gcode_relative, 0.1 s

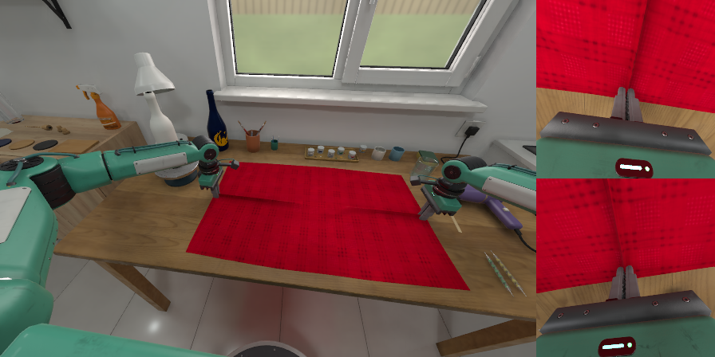R 621 -479 765, 1 0 -100, 100 -1 1, 3. L 631 281 765, -1 0 -100, -100 2 1, 3. Camera 137 10 1308, 74 10 -66, 13 -99 0

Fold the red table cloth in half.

T1 G91 G1 X1.2 Y-0.1 Z4.0 A0.1 B-0.2 C0.0 S4.4
T2 G91 G1 X0.8 Y0.0 Z4.4 A-0.1 B-0.3 C0.0 S5.0
